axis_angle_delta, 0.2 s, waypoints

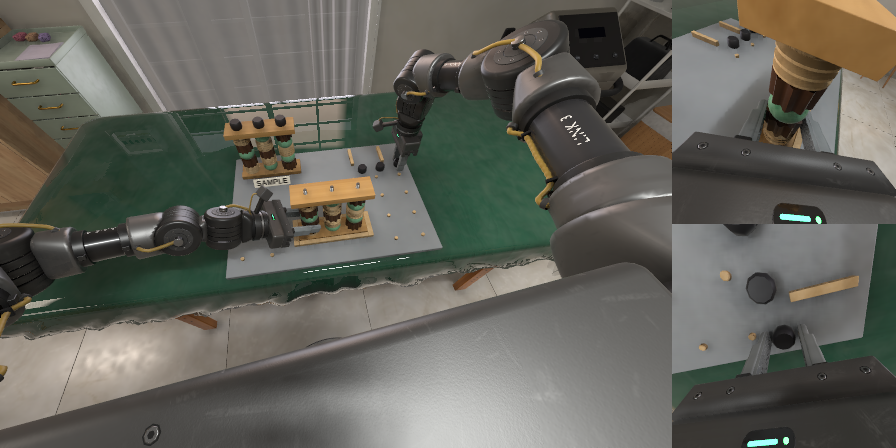R 654 -357 28, 1 0 -100, 100 -9 1, 38. L 471 -39 68, 16 -90 -41, -99 -17 0, 45. Camera 117 -16 597, 52 -13 -84, -24 -97 0

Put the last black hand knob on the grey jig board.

right position: 0.1 0.0 -0.1; rotation: 0.44 0.87 0.22 0.1; gripper: 3.8
left position: 0.0 0.0 -0.3; rotation: 1.00 0.08 -0.03 0.5; gripper: 3.5
